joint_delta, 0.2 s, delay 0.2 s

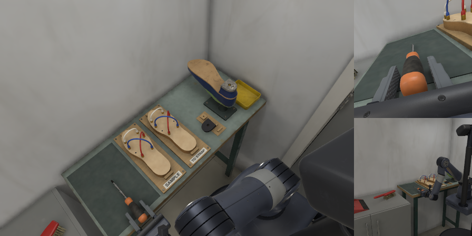R joints -81 57 104 -96 85 161, 342 363 18, 100 -3 -5, -3 -100 0, 50. Torso joints 427. Base. Camera 56 363 884, 43 -35 -83, -70 -71 -7

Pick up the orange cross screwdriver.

R501501500499501501460
